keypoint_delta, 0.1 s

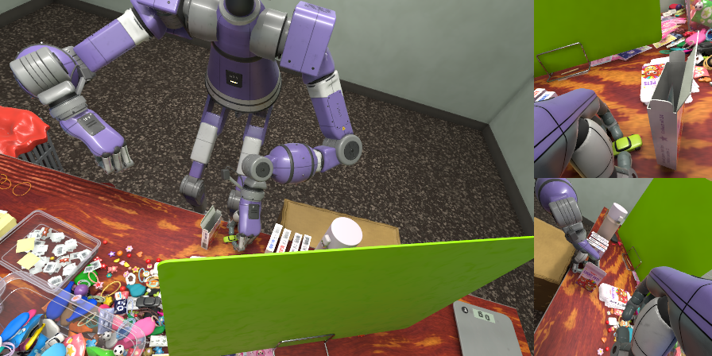R -231 563 478, 5 100 -4, 89 -6 -45, 2, tips 18 34 106, 18 60 108, 7 43 74, -10 40 66. L 58 788 458, -30 95 -10, -32 0 95, 8, tips 18 -30 106, 18 -63 108, 6 -43 74, -10 -41 66. Camera 1524, 15 73 66, 98 -20 0

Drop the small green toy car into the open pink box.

R500500500504500497496500501t500500499i500500500m500500500r500500500 L500502500503500495500500504t499501501i500501500m500499500r500500500
